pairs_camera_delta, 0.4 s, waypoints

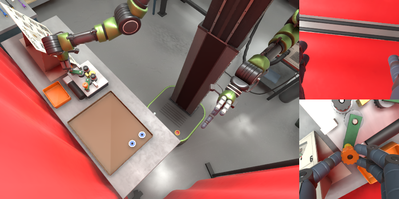R -449 -185 1041, -5 50 87, 23 85 -47, 17, tips 0 -18 145, 12 17 146, -12 16 146. L 231 70 696, -66 62 -42, -11 47 87, 126, tips 0 75 145, 12 -74 147, -12 -74 147. Base. Camera 1857, 7 -43 -90

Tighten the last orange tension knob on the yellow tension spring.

R: position x=+3 y=+1 z=-1 rotation rx=-3.5 ry=+25.9 rz=+53.6 grip=-15 thumb thumb_x=+0 thumb_y=+14 thumb_z=-6 index index_x=+0 index_y=-9 index_z=-3 middle middle_x=+0 middle_y=-10 middle_z=-3 | L: position x=+0 y=+0 z=+0 rotation rx=+0.0 ry=-0.1 rz=+0.1 index index_x=+0 index_y=+0 index_z=+0 middle middle_x=+0 middle_y=+0 middle_z=+0 | base forward=+0 left=+0 turn_left=+0.0
